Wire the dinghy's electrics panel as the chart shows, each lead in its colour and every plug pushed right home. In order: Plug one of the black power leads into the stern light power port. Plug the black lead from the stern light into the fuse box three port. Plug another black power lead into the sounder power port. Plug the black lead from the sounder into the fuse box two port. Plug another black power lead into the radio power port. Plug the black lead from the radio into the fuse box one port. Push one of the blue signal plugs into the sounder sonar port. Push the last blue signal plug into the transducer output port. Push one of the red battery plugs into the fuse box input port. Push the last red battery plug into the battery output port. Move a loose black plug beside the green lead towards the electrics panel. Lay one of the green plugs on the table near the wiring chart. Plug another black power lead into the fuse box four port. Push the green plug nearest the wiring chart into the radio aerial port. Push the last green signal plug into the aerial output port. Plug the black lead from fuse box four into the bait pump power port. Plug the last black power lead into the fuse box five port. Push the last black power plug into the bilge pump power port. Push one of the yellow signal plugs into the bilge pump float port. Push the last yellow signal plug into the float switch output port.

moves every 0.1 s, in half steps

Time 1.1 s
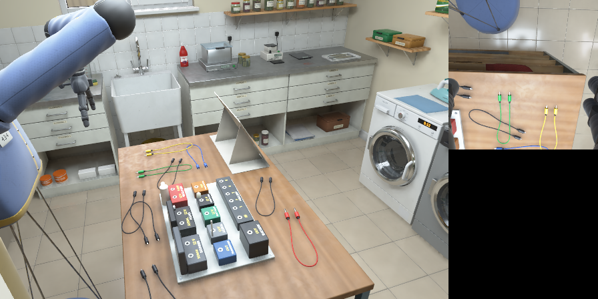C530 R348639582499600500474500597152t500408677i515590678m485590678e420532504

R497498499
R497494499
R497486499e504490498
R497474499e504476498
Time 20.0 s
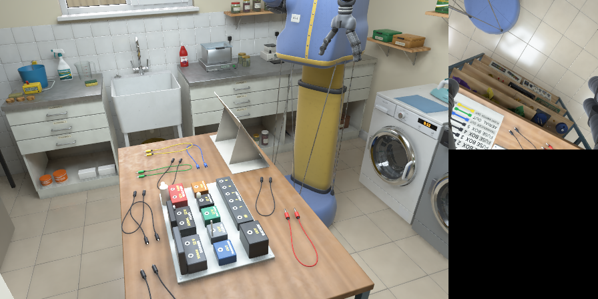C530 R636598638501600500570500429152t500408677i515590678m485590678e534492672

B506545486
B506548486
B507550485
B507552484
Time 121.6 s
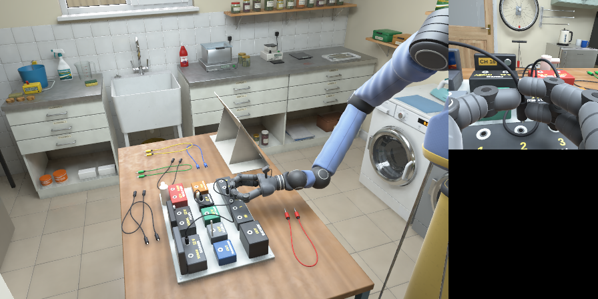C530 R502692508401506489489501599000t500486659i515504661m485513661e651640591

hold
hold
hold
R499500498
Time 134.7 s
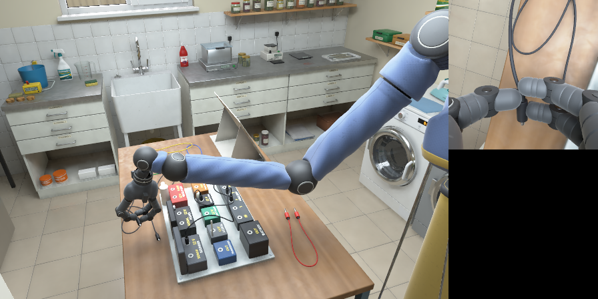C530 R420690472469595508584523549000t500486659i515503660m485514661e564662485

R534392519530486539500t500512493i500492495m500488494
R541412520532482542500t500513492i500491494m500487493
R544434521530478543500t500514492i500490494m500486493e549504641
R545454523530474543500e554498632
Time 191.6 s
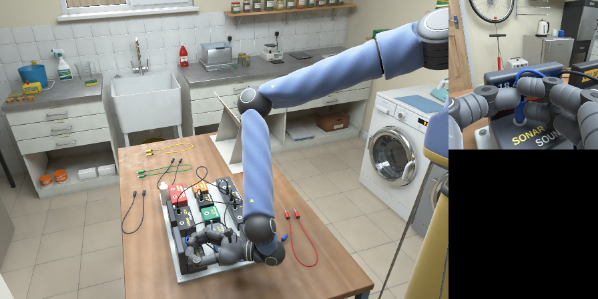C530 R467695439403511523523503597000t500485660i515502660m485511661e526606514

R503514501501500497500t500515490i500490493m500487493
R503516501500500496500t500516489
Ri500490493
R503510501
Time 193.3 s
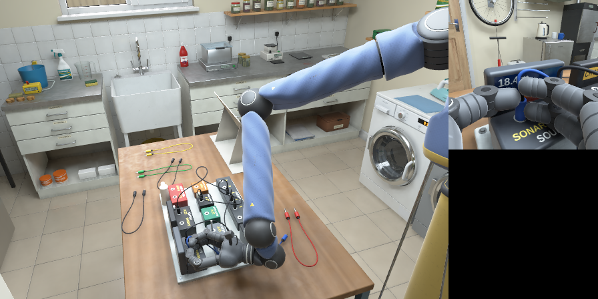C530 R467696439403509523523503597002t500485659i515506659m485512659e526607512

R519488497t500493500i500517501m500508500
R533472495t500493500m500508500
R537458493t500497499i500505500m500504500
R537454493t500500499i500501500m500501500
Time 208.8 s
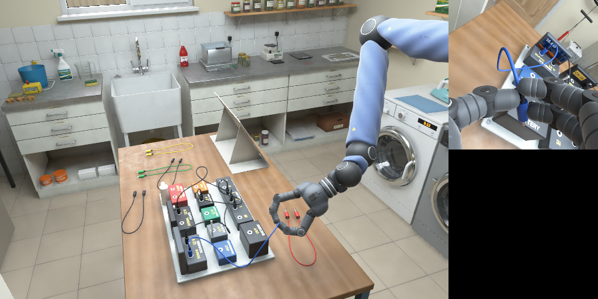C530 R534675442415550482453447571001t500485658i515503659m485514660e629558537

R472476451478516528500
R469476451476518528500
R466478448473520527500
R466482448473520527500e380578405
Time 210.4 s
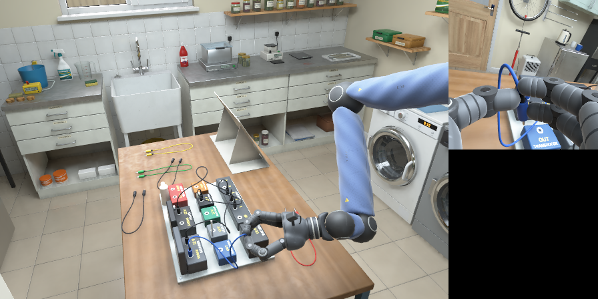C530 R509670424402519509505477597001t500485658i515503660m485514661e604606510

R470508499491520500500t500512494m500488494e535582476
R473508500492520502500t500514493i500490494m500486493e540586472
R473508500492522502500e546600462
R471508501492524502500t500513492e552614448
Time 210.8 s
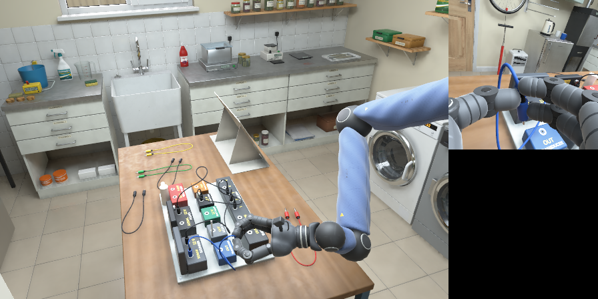C530 R502673424405520523520484597001t500486658i515504660m485515661e612626504

R473508504490526503500t500513492e560624433
R478508506490526503500e561620421
R482508504492524502500e558614409
R484508503493524504500e553608398
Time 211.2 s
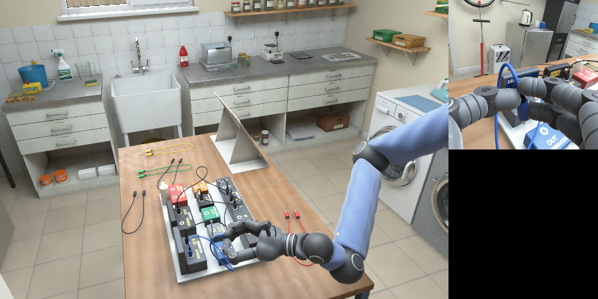C530 R496675427411522539538491592000t500486658i515504660m485514661e625652487

R487506504493524504500e546596390
R492504506495524503500e542586386
R495504507494524501500e539578379
R496504506494524501500e531568376
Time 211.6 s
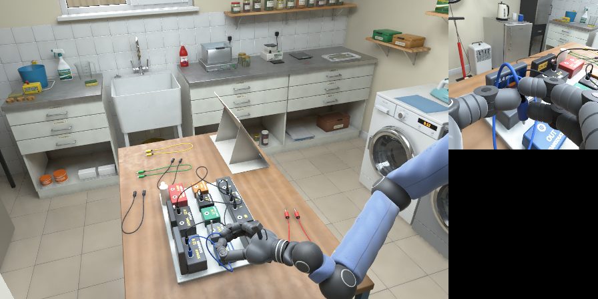C530 R494678430419524554555496584000t500486658i515504660m485514661e635672462

R497502508496526502500e524558368
R497502508497526504500e515548363
R496500506498526505500e506536363
R495502509499530507500e497526352
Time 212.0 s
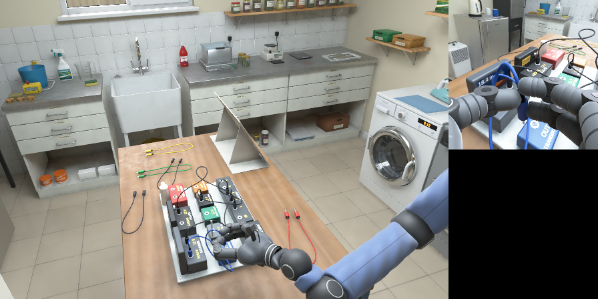C530 R493680434431526568570499572000t500486658i515504660m485514661e640683434

R497504513500534509500e485514347
R496504515503536510500e474502346
R495504518508542516500e457486339
R494508521511548522500e434466334
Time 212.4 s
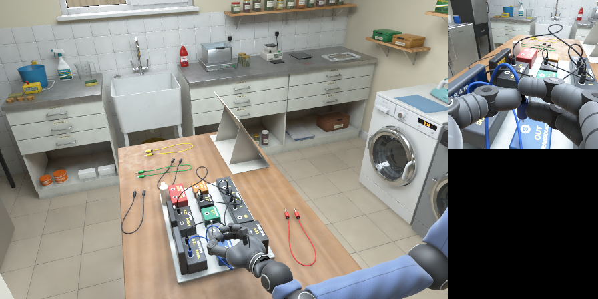C530 R493683441452520585587504549000t500486658i515504660m485514661e636684400

R496516515512542521500e430458365
R497520508513532518500e436458402
R496524502511518513500e457466430
R496524497505506506500e475476450
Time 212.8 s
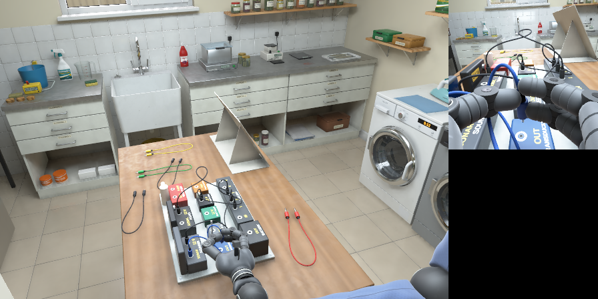C530 R494689445472508596596512527000t500486658i515504660m485514661e625677378

R498512496t500512493m500487493e487486473
Rt500509495i500492496m500490495
hold
Ri500492495
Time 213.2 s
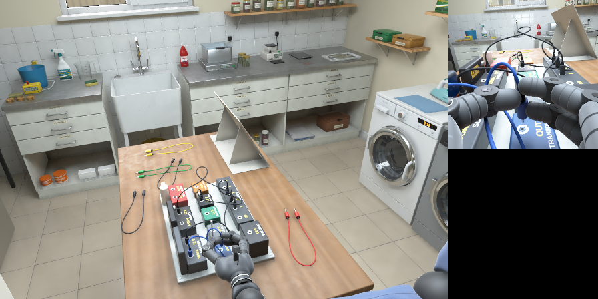C530 R493692444472507596596513527000t500486658i515504661m485514661e624675374

Rt500510495
hold
hold
R504494498
hold
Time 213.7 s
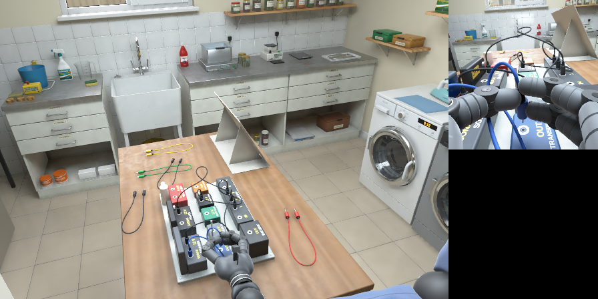C530 R493691444472507596596513527000t500486658i515504661m485514661e624675374

hold
hold
hold
hold
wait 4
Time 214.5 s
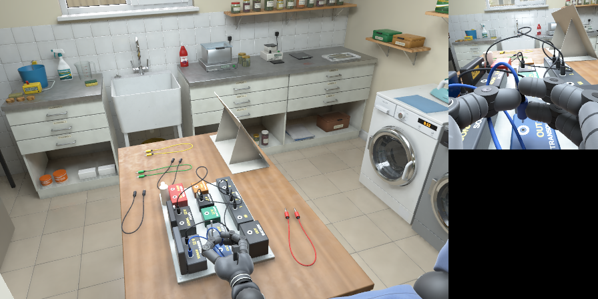C530 R493691444472507596595513527000t500486659i515504661m485514661e624676374

hold
hold
hold
hold
hold
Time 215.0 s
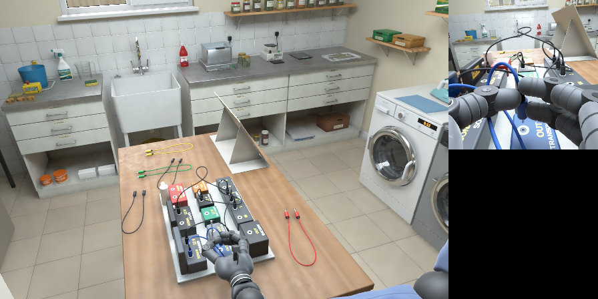C530 R493691444472507596595513527000t500486659i515504661m485514661e624676374

hold
hold
hold
hold
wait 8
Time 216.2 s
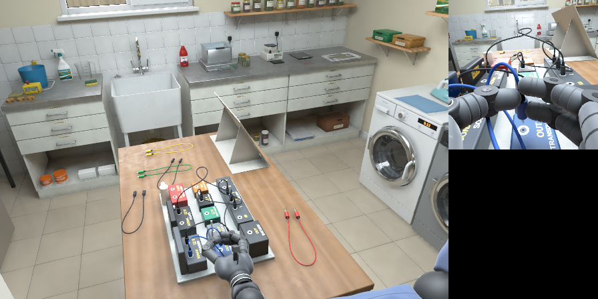C530 R493691444472507596595513527000t500486659i515504660m485514661e624676374

hold
hold
hold
hold
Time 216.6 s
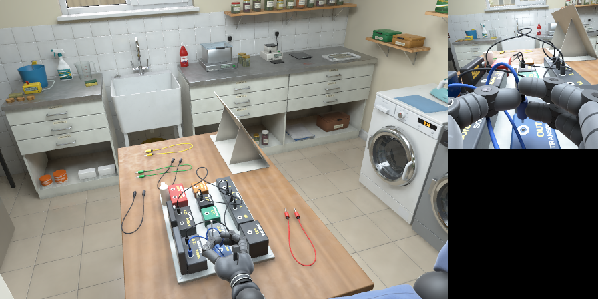C530 R493691444472507596595513527000t500486659i515504660m485513661e624676374

hold
hold
hold
hold
hold
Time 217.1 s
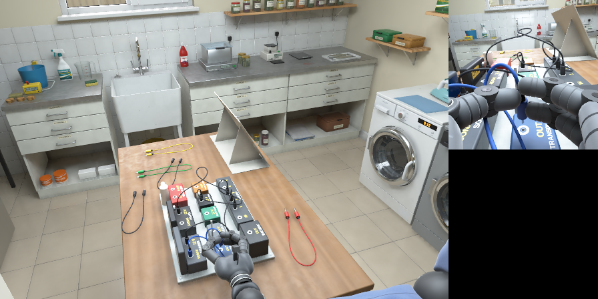C530 R493691444472507596595513527000t500486659i515503660m485513661e624676374

hold
hold
hold
hold
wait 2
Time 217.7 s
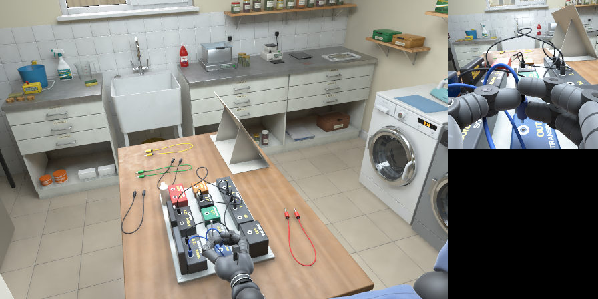C530 R493691444472507596595513527000t500486659i515503660m485513661e624676374

hold
hold
R501498502496500497500
R501500502491500495500e493492481
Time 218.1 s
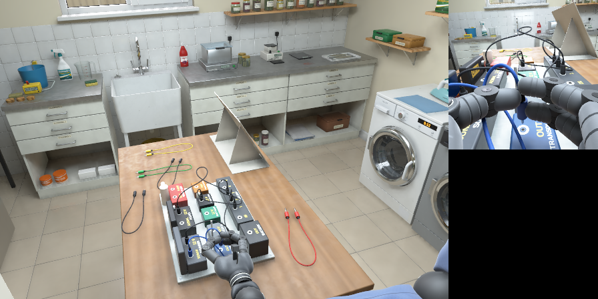C530 R493692445472509596596512527000t500486659i515503660m485513661e624675374

R501500502488500495500e494490470
R500502500488500495500e495488471
R501500502488500495500e493488477
R499500503488498495500e493488477
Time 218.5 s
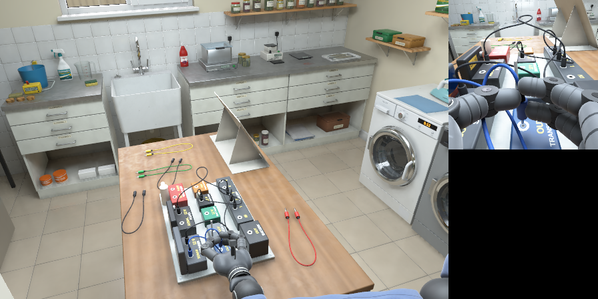C530 R492693445473519594596510526000t500486659i515503660m485513661e624674368

R500504504491498495500
R500506504494500496500e489490483
R502508504e489488478
R503506501t500507496i500494497m500492496e493490481
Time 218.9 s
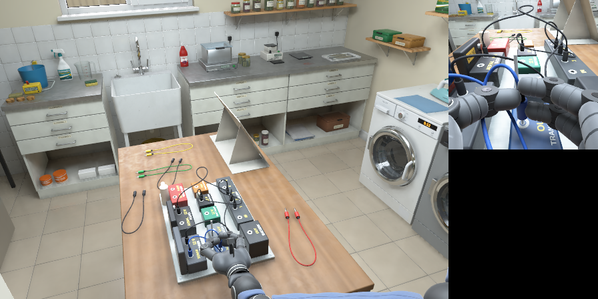C530 R492695447473523594596509525000t500486659i515503660m485513661e623672363

R504506498i500495497e494490483
R504508498e493490486
R504514498t500508495i500493496m500491496
R504518498497500499500t500510494i500492495m500490495
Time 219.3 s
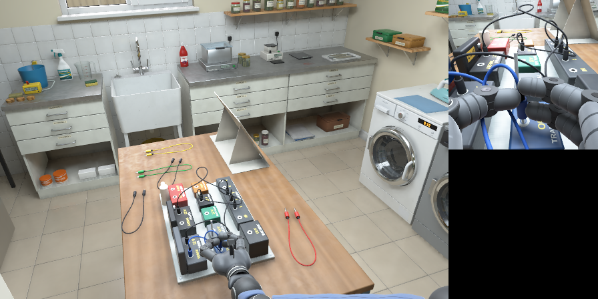C530 R492696446473523594596509525000t500485659i515503660m485513661e623670360

R504522498t500511493i500491494m500489494
R504526500t500513492i500491494m500487493
Rt500514492i500490494
Rt500515492i500490494m500485492
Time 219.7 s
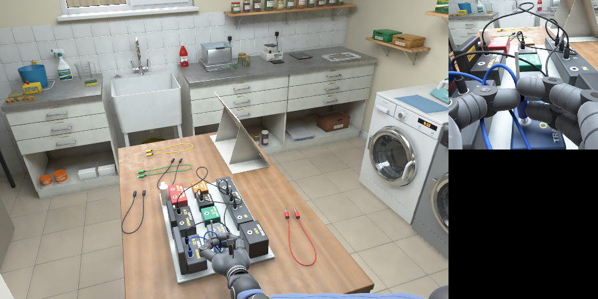C530 R491696446473524593596510525000t500485658i515502660m485514662e622670360

hold
hold
R506514499
R506506499
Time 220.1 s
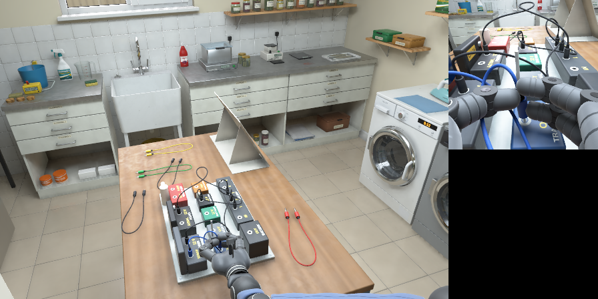C530 R491696446473525593596509525000t500485659i515502660m485514662e622670360

R507498501
R507492501504500503500
R504490500505500506500
R504490500506500508500
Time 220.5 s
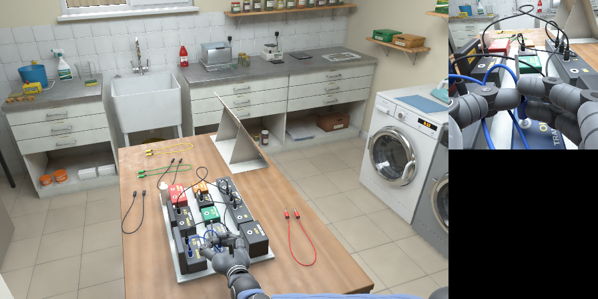C530 R491695447473522594596511525000t500486659i515502660m485514662e623671360

R504492500505500506500t500512494i500492495m500488494
Rt500511494i500493495m500489494
hold
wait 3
R504498498
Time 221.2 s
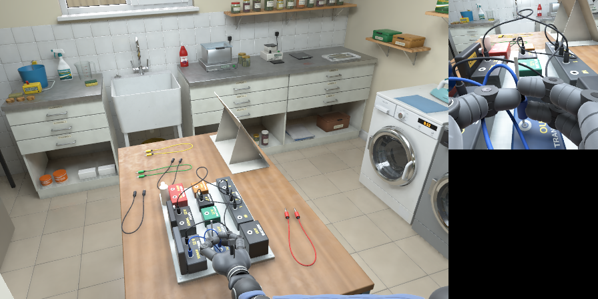C530 R491695447472520594596512526000t500486659i515503661m485514662e624671360

hold
hold
hold
R504498498501500497500
R503498496503500496500
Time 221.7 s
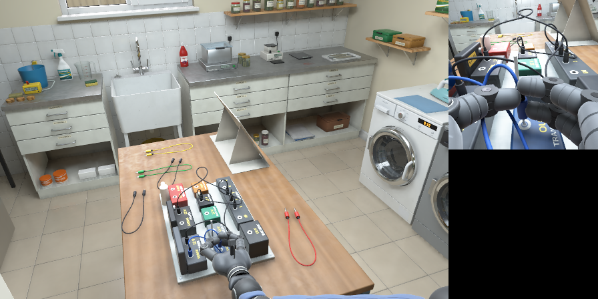C530 R492695447473520594596511526000t500486659i515503661m485514662e624671360

R501498497503500496500
R502500499
R503504501
R504506500
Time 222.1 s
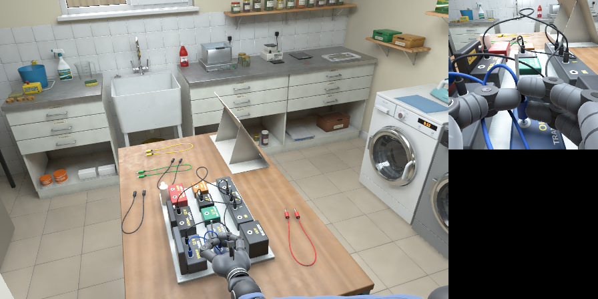C530 R491696447473519594596509526000t500486659i515503661m485514662e623671361

R504506498497500499500
R504508498i500491494m500488493
R504512498t500513493m500487493
R502512499t500514491i500489493m500486492
